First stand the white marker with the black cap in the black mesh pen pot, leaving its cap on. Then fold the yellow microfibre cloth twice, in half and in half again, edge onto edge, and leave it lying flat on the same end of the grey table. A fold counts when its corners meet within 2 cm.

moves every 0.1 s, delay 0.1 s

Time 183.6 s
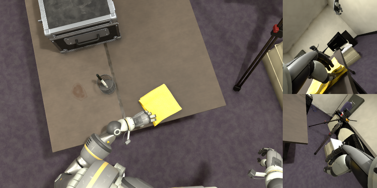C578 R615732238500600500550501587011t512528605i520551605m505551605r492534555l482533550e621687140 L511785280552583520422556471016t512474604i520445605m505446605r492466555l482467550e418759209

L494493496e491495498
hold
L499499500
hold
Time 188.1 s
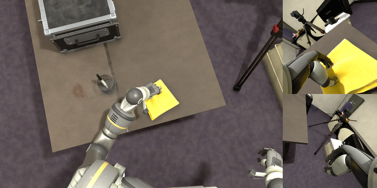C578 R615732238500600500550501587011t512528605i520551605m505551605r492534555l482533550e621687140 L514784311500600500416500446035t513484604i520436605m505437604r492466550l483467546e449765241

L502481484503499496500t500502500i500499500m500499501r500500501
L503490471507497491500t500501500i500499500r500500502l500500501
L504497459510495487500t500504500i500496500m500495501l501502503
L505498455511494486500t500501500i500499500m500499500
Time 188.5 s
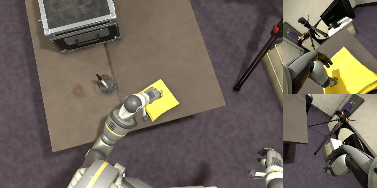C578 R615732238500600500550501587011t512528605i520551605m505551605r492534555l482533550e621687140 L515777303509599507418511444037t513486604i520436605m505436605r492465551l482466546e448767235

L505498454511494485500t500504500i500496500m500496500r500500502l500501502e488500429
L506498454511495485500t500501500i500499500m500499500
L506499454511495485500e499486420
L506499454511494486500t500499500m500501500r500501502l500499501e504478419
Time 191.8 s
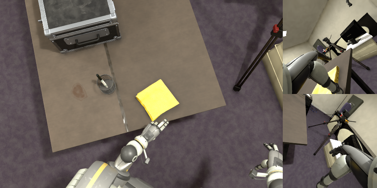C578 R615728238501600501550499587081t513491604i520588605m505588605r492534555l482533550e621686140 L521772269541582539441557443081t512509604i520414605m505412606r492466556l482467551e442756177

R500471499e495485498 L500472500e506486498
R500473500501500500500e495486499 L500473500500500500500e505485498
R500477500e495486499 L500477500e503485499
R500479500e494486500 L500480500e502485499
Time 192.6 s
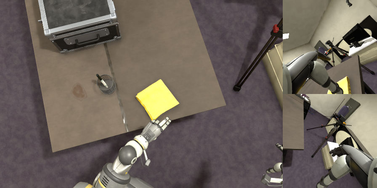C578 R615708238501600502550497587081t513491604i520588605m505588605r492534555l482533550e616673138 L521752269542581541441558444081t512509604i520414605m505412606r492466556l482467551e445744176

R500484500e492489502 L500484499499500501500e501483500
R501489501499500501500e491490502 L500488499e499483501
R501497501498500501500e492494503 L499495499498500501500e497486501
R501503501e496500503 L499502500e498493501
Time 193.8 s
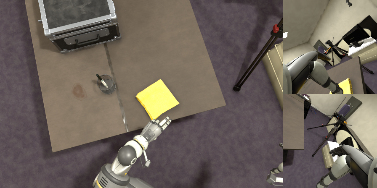C578 R615702238500600499550500587081t513491604i520588605m505588605r492534555l482533550e612668140 L521746269541583539440556443081t512509604i520414605m505412606r492466556l482467551e445735176

hold
hold
hold
hold
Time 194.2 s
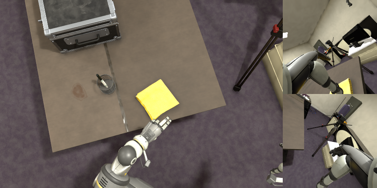C578 R615702238500600499550500587081t513491604i520588605m505588605r492534555l482533550e612668140 L521746269541583539440556443081t512509604i520414605m505412606r492466556l482467551e445735176

hold
hold
hold
hold
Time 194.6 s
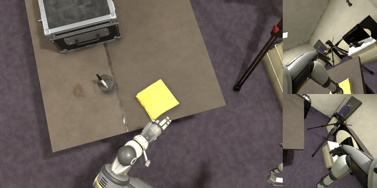C578 R615702238500600500550500587081t513491604i520588605m505588605r492534555l482533550e612668140 L521746269541583539440556443081t512509604i520414605m505412606r492466556l482467551e445735176

done
